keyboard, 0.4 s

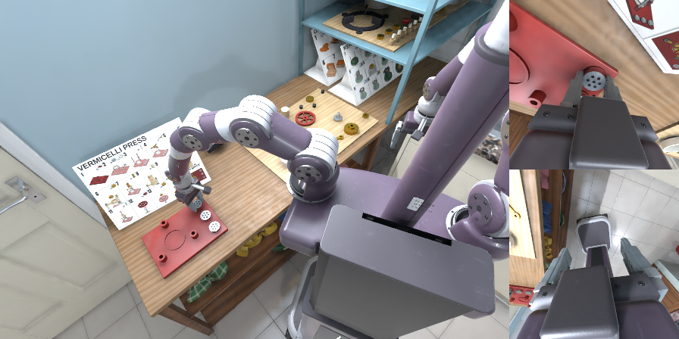R 427 704 584, 0 100 0, 91 0 -42, 94. L -342 913 545, 1 100 0, 48 -1 88, 41. Base. Camera 948, -9 79 60, 99 12 0

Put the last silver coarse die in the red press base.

L> f3 x11
